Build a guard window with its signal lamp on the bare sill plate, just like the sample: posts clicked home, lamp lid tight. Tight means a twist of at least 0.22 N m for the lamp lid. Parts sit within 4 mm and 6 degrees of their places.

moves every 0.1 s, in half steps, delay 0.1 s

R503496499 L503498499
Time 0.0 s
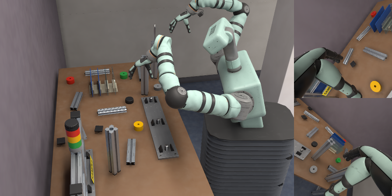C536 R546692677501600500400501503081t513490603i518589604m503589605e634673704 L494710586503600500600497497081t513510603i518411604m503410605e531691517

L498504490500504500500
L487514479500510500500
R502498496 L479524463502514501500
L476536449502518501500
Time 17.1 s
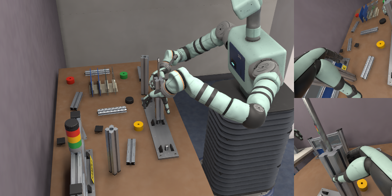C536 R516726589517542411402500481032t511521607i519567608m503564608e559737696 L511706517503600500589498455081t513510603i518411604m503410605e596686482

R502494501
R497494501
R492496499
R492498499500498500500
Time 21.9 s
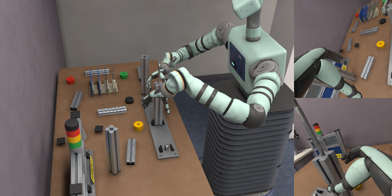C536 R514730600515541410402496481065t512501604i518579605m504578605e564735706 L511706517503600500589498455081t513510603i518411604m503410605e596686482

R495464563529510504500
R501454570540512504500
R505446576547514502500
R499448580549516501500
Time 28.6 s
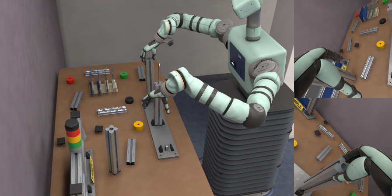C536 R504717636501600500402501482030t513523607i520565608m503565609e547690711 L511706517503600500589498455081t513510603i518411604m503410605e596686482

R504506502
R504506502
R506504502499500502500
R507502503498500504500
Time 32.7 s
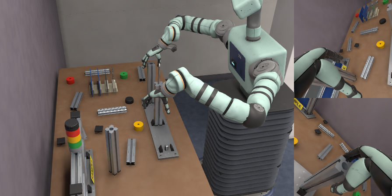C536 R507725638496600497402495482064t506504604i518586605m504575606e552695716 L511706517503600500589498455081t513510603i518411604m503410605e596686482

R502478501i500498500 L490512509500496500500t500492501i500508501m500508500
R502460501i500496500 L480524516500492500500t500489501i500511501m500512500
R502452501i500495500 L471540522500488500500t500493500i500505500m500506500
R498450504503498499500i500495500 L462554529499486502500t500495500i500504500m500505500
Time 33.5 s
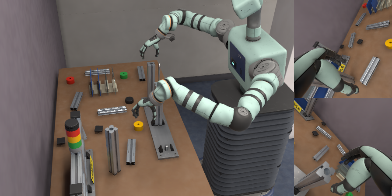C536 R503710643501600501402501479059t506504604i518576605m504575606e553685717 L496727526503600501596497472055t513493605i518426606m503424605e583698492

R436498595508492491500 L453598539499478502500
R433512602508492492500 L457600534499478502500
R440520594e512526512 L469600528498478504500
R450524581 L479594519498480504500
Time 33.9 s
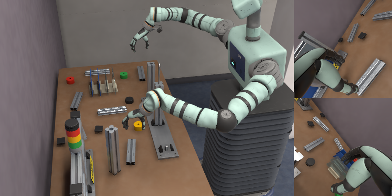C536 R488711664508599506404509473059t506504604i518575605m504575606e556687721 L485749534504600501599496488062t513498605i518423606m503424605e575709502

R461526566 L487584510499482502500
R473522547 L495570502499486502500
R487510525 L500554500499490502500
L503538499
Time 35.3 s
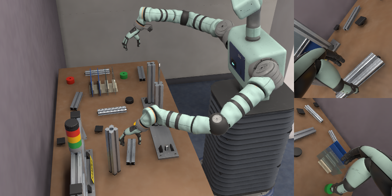C536 R480717677507599507404509473059t506504604i518575605m504575606e558691722 L483771536503600500600497501062t513498605i518423606m503424605e574718509

hold
L503510497500494500500
L504524495499490502500
L505534498499492502500
L504536500
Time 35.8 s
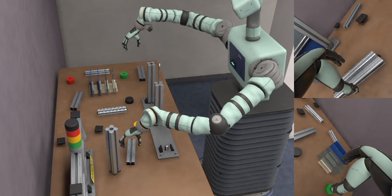C536 R480717677507599507404509473059t506504604i518575605m504575606e558691722 L483774536502600500600498505062t513498605i518423606m503424605e574720510

L504532500
L504526500
L503514499
hold
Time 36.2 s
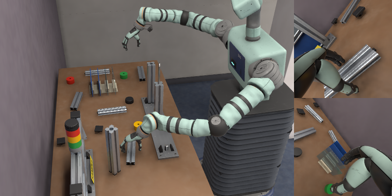C536 R480717677507599507404509473059t506504604i518575605m504575606e558691722 L483782536502600500600498507062t513498605i518423606m503424605e575723513

hold
hold
Lt502488500i500512500m500513500
Lt503475500i501516501m499512502
Lt502474500m499513501
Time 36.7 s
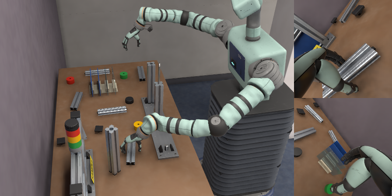C536 R480717677507599507404509473059t506504604i518575605m504575606e558691722 L483782536502600500600498507045t514489605i518432606m503432606e575723513

Lt502477499i501513500m500513500
Lt502475496i500514499m500514499
Lt502470493i500515499m500515498
Lt501469492
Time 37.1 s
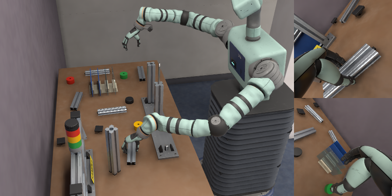C536 R480717677507599507404509473059t506504604i518575605m504575606e558691722 L483782536502600500600498507035t515482607i519436607m502435608e575723513

Lt500469492i500514498
Lt498469492
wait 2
L503480499
L504458502
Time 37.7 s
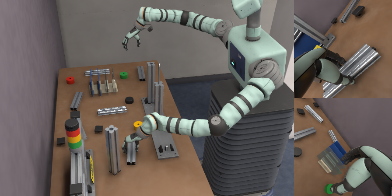C536 R480717677507599507404509473059t506504604i518575605m504575606e558691722 L483781536502600500600498507034t513482607i520435608m502434609e575723512

L504432502
L506412502500498500500
L503394512498494499500e486452487
L502382527498494499500
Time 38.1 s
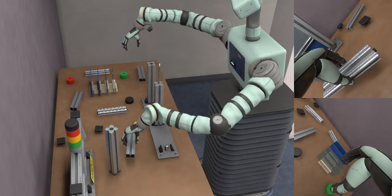C536 R480717677507599507404509473059t506504604i518575605m504575606e558690722 L483763537502600499600498509034t512482607i520435608m502434609e574716508

L501382544498496499500
L502386557498494499500
L504392573498494499500
L505400585498496499500
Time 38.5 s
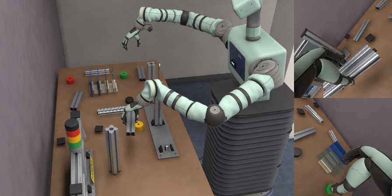C536 R480717677507599507404509473059t506504604i518575605m504575606e558690722 L483739549502600498599498513034t511482607i520436608m502434609e567705511

L507406596498494499500
L509416606498494499500
L516424611498494499500
L521432613
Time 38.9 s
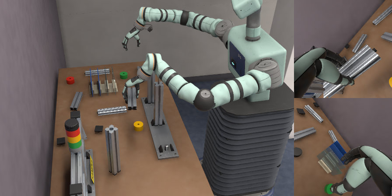C536 R480717677507599507404509473059t506504604i518575605m504575606e558690722 L485721573503600497598498518034t511482607i521436608m502434609e558695527

L528442614500496500500e475452585
L536452615498494499500
L545464608497494501500
L555474601499496502500
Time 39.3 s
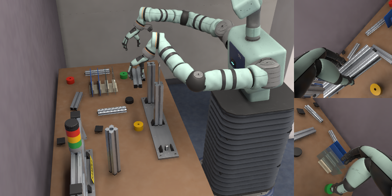C536 R480717677507599507404509473059t506504604i518575605m504575606e558690722 L492711598503600495598498522034t511482607i521436608m502434609e554685545

L566484580500496500500
L572492555
L573498529500498500500
L564502508
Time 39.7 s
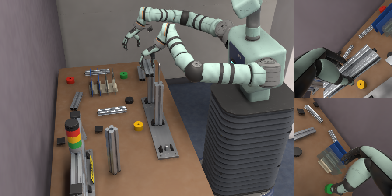C536 R480717677507599507404509473059t506504604i518575605m504575606e558690722 L506710612502600495597499524034t511482607i521436608m502434609e554682552

L542512498
L521516496
L510510496
hold
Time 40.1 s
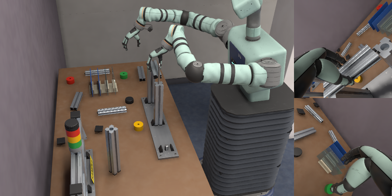C536 R480717677507599507404509473059t506504604i518575605m504575606e558691722 L512713612503600495597499524034t511482607i521436608m502434609e554682550

hold
hold
hold
L502498496
L501504498496496498500
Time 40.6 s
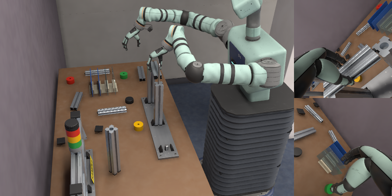C536 R480717677507599507404509473059t506504604i518575605m504575606e558690722 L512713612503600495597498524034t511481607i521436608m502434609e554682550

L499508502492492499500
L501510503494494499500
L504510500
L504506500
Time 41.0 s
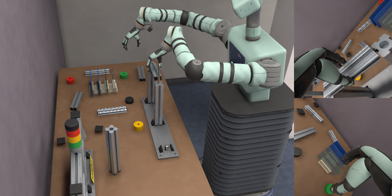C536 R480717677507599507404509473059t506504604i518575605m504575606e558690722 L512716612504599491596498528034t511481607i521436608m502434609e554682553

L502502501502500501500
L502504501504500502500
L504506500506500502500
L503508497506500502500
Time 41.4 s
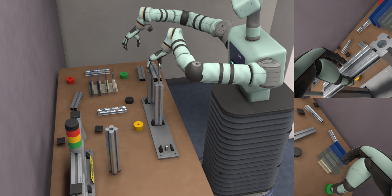C536 R480717677507599507404509473059t506504604i518575605m504575606e558690722 L512718613503600493596499528034t511481607i521436608m502434609e554684552

L503510497506500501500
L504514495506500501500
L504514495506500501500
L503508497504500502500
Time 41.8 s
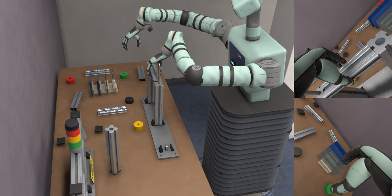C536 R480717677507599507404509473059t506504604i518575605m504575606e558690722 L512722613503600498596498528034t511481607i521436608m502434609e554687550

L503500497
hold
hold
L503508497
L503532499
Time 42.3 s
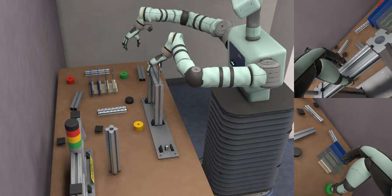C536 R480717677507599507404509473059t506504604i518575605m504575606e558690722 L512723612502600498596498528034t511481607i521436608m502434609e554688549

L503552499
L503562497502500501500
L503566497
L503566497
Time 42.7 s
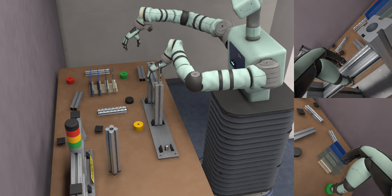C536 R480717677507599507404509473059t506504604i518575605m504575606e558691722 L512735613502600499596498528034t511481607i521436608m502434609e555697549

L503568497
L503568497
L503568497
L503566499
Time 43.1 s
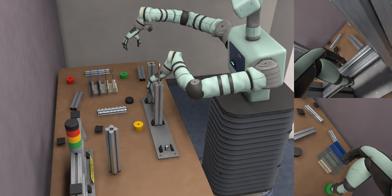C536 R480717677507599507404509473059t506504604i518575605m504575606e558690722 L512751612502600499596498528034t511481607i521436608m502434609e557707549

L503566499502500501500
L503568497
L503564497
L503560499
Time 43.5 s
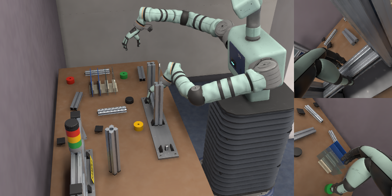C536 R480717677507599507404509473059t506504604i518575605m504575606e558690722 L512767613502600499596498528034t511481607i521436608m502434609e560715551

L503552497
L503540497
L503524497
hold
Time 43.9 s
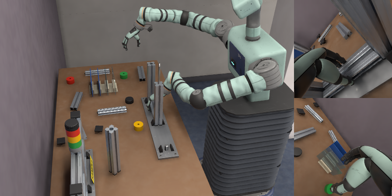C536 R480717677507599507404509473059t506504604i518575605m504575606e558690722 L512779612502600499596498528034t511481607i521436608m502434609e562720552

hold
hold
Lt499488498i501493500m500496500
Lt495520497i501486499m500489500
Lt494525495i501481498m499484499
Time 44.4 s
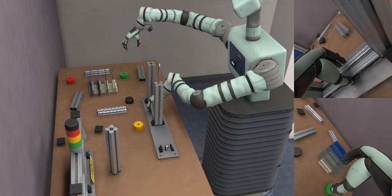C536 R480717677507599507404509473059t506504604i518575605m504575606e558691722 L512779613502600500596498528035t511481607i521435608m502433609e562720552

Lt495531494i501486498m499487499
L501496498t497514496i498499499m501498498
Lt499501499i497503500m502505498
Lt500492501i497503500
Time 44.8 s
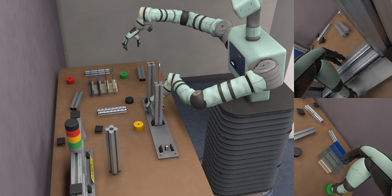C536 R480717677507599507404509473059t506504604i518575605m504575606e558691722 L512779612502600500596498528075t505507602i521420606m502420608e562720552

Lt501491501i498503499m501504498
Lt501493501
Li499503499
Lt500498501
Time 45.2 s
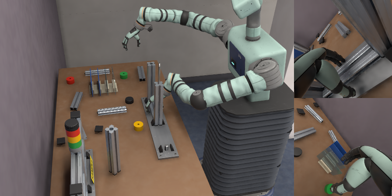C536 R480717677507599507404509473059t506504604i518575605m504575606e558691722 L512779612502600500596498528061t506498603i519424606m503425605e562720552

Lm500499500
L503494499t500499500
L503478499
L501458498
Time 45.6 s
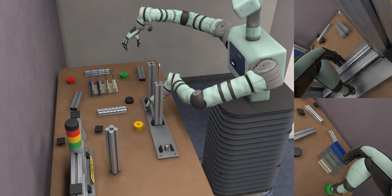C536 R480717677507599507404509473059t506504604i518575605m504575606e558691722 L512777612502600500596498528059t506496604i518425605m503425605e561719552

L503436499500502500500
L504416500499506502500e483460484
L504396495499512502500e479446478
L503382493499514502500e481442472
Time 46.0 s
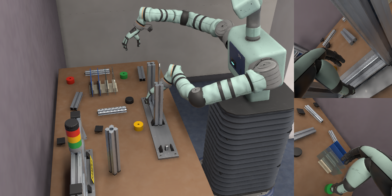C536 R480717677507599507404509473059t506504604i518575605m504575606e558691722 L512760612501600500597499523059t506496604i518425605m503424605e558711548

L503374488498514504500e484438471
L505372483499514502500
L508372477499516502500
L509372469499516502500
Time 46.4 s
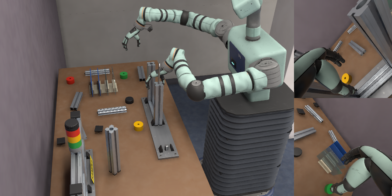C536 R480717677507599507404509473059t506504604i518575605m504575606e558690722 L512733609498600499599502512059t506496604i518425605m503424605e555697540

L511372459499516502500
L513378449498516504500
L514386436501514503500
L515396424499514502500
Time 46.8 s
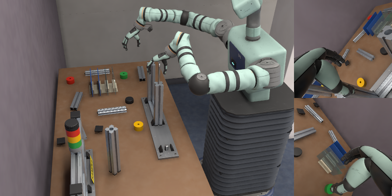C536 R480717677507599507404509473059t506504604i518575605m504575606e558690722 L514706598495600500600505500059t506496604i518425605m503424605e557682528

L517408409499516502500e531472422
L520422398499516502500e539490414
L520438387499516502500e547504409
L519456378499516502500
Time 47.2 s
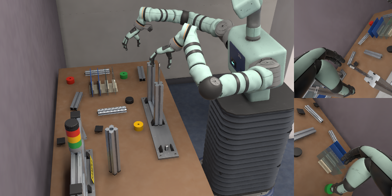C536 R480717677507599507404509473059t506504604i518575605m504575606e558691722 L518690576493600500599507488059t506496604i518425605m503424605e566679509

L520476372501514503500
L522492372501514503500e575544416
L521502385499514502500
L516506400499512502500
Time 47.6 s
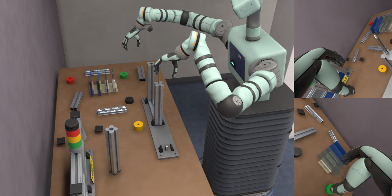C536 R480717677507600507404509473059t506504604i518575605m504575606e558691722 L522687550490599502597510476059t506496604i518425605m503424605e582686491

L511508418499510502500
L508508436500506500500
L506504466498502499500
hold
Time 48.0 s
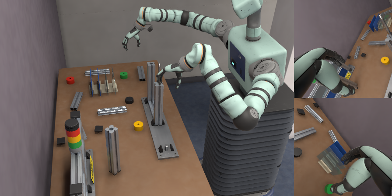C536 R480717677507599507404509473059t506504604i518575605m504575606e558691722 L524689536489599503595511471059t506496604i518425605m503424605e592691484

hold
L502496501500500500500
hold
L503498499 B501500500
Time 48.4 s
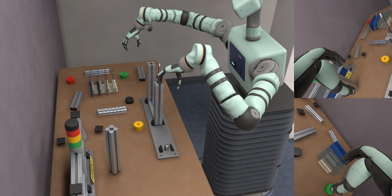C536 R480717677507599507404509473059t506504604i518575605m504575606e558691722 L524689536489599502595511471059t506496604i518425605m503424605e592691484

B508497500
B521492500
B533487500
B543483500
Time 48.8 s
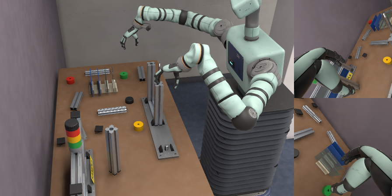C536 R472716678507600507404508473059t506504604i518575605m504575606e548691723 L517688537489599503595511471059t506496604i518425605m503424605e583691486

B549481500
B549481500
B544483500
B534487500
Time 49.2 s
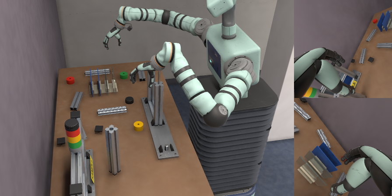C536 R447718683508599507404509473059t506504604i518575605m504575606e527691728 L491689542490599502595510471059t506496604i518425605m503424605e561691490

B521492500
hold
hold
hold
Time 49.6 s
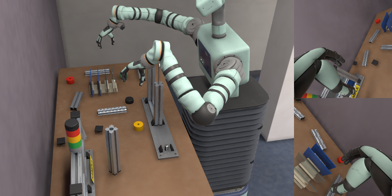C536 R443717684507600507404509473059t506504604i518575605m504575606e522690729 L488689543489599502595511471059t506496604i518425605m503424605e556690490

hold
hold
hold
hold
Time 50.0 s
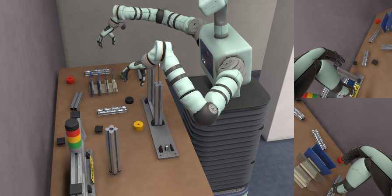C536 R443717684508599507404509473059t506504604i518575605m504575606e521691729 L487689543490599502595510471059t506496604i518425605m503424605e556691491

hold
hold
hold
R489514491t506505501i500497500m500496500
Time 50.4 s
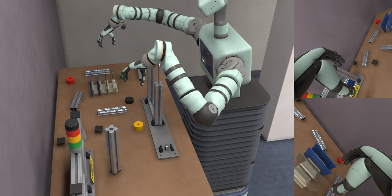C536 R443717684507599507404509473059t506504604i518575605m504575606e521691729 L488689543489599502595511471059t506496604i518425605m503424605e556691491

R477532484499502502500t506511501i500491500m500491500
R466546479497504503500t506513501i500489500m500488500
R458556476496506505500t503511500i500489500m500488499
R449568472494508508500t501503500i500495500m500494499
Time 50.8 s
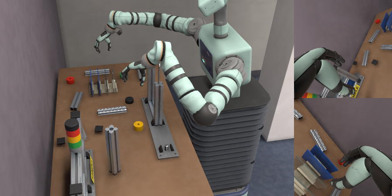C536 R436727679506600505403507476037t512515605i518565606m504564606e516697723 L487689543490599502595511471059t506496604i518425605m503424605e556691491

R441576471493508510500t500503500i500494500m500495500
R444574474494506508500t500499500i500499500m499500500
R448566480497506507500t501508498i500493498m500497499
R454554485t500501500i500498500m500499500
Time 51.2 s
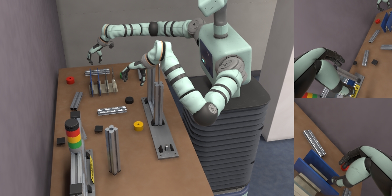C536 R422744674502600500402502481030t513518604i518560605m503560605e511707712 L487689543489599502595511471059t506496604i518425605m503424605e556691491

R464542487t501508499i500494499m500497499
R479532493t501516496i499489498m500494499
R490526498t500499500i500501500m500501500
R498514499t499495501m500502501
